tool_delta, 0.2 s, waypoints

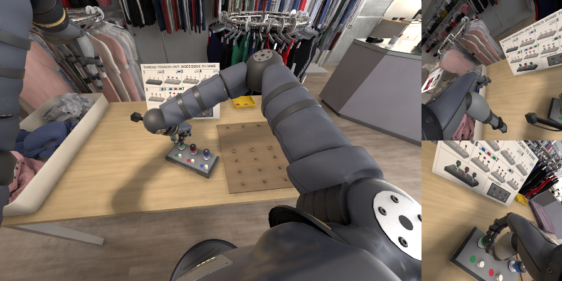R -134 454 414, -1 100 0, 33 0 94, 17, tips 15 31 123, 24 62 125, 6 63 124, -10 43 56, -22 42 51. L -305 166 391, 0 100 0, 47 0 -88, 96, tips 15 12 123, 21 -106 124, 4 -106 125, -13 -107 122, -28 -104 102. Base. Camera 543, 0 74 67, 100 0 0

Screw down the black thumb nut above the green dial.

R498501501500499536485t501513496i499494498m500494498r500500500l501500500 L501500500500500500500 B500500500
